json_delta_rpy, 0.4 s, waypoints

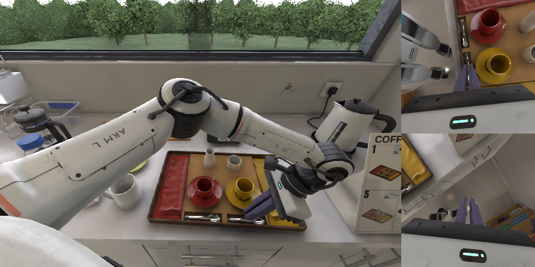R 326 -302 148, 14 -5 -99, -31 -95 0, 10. L 400 -1 55, -16 38 -91, 92 39 0, 6. Base. Head 26 39. Camera 147 37 528, 70 34 -63, 44 -90 0

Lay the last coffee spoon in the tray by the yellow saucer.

{"right": {"position": {"x": -0.1, "y": 0.0, "z": 0.0}}, "left": {"position": {"x": 8.0, "y": 5.5, "z": 51.0}, "rotation": {"roll": 0.1, "pitch": 0.1, "yaw": -6.8}, "grip": 0.22}}
